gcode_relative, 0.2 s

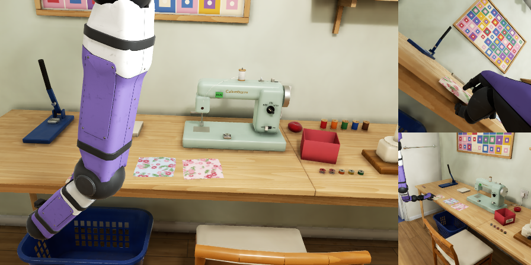R 385 236 754, 70 -3 -72, 72 -3 70, 9, tips 20 34 122, 21 88 123, 5 29 74, -8 26 68, -18 29 65. Base. Camera -539 -127 1366, 91 0 -41, 2 -100 4

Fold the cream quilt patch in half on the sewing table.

G91 G1 X0.4 Y0.0 Z4.2 A0.0 B0.0 C0.0 S9.3
